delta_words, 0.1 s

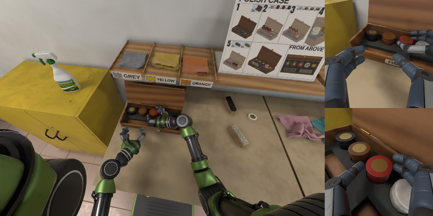R -57 676 466, -52 39 76, 77 -15 61, 57, tips 0 -38 145, 12 36 146, -12 37 147. L -158 641 324, -7 33 94, 100 -1 8, 56, tips 0 37 145, 12 -36 147, -12 -36 147. Base. Camera 1531, 0 80 60, 100 0 0

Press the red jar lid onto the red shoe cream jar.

R up 10 open 1t500500500i500500500m500501500 L right 0 close 1t500499500i500500500m500500500 B500500500
